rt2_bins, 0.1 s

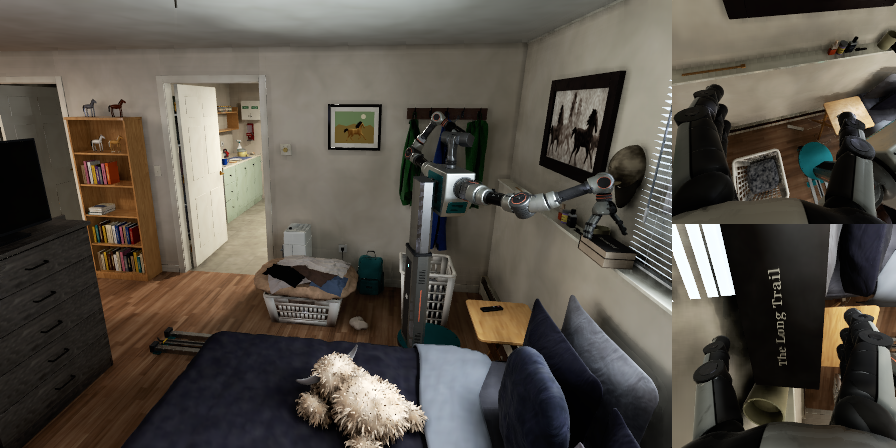R 463 -809 1292, 10 -19 -98, -96 24 -15, 126, tips 0 -75 145, 23 74 147, 0 74 147, -23 74 147. L 279 391 1612, 70 -42 -58, -52 -86 -1, 126, tips 0 76 145, 23 -74 147, 0 -74 147, -23 -74 147. Base. Camera -892 -2339 1843, 9 95 -30, 100 -10 0

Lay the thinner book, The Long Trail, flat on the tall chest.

0 129 126 125 132 134 128 0 128 128 128 128 128 128 128 128 128 128 128 128 128 128 128 128 128 128 0 128 128 128 128 128 128 128 128 128 128 128 128 128 128 128
